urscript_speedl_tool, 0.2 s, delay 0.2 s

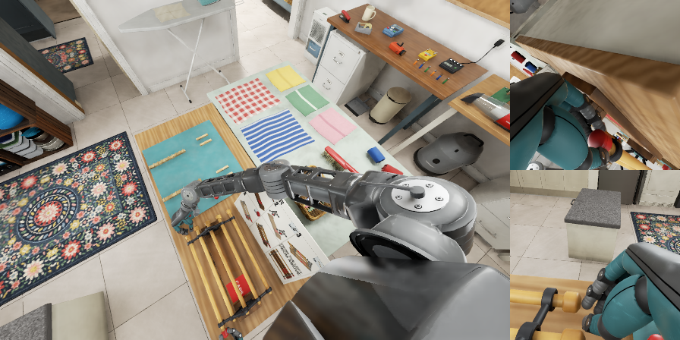R -304 817 76, 18 88 -44, -95 4 -32, 5, tips 15 37 124, 24 57 126, 6 57 125, -10 40 66. L -108 816 -287, -50 -2 86, -78 -42 -47, 15, tips 15 -33 124, 24 -64 125, 7 -62 125, -10 -44 55. Base. Camera 1734, 0 91 42, 100 0 0

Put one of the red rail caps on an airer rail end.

speedl(in_tool([0.000, 0.000, 0.000, 0.00, 0.00, 0.00]), a=5) # right
rq_move(241) # right
set_thumb([0.000, 0.000, 0.000]) # right
set_index([0.000, 0.000, 0.000]) # right
set_middle([0.000, 0.000, 0.000]) # right
set_ring([0.000, 0.000, 0.000]) # right
speedl(in_tool([0.002, 0.004, 0.003, 0.00, 0.00, 0.00]), a=5) # left
rq_move(255) # left
set_thumb([-0.005, 0.014, 0.005]) # left
set_index([0.001, -0.005, 0.000]) # left
set_middle([0.000, 0.000, 0.000]) # left
set_ring([0.000, 0.000, 0.000]) # left
set_base([0.000, 0.000, 0.00])
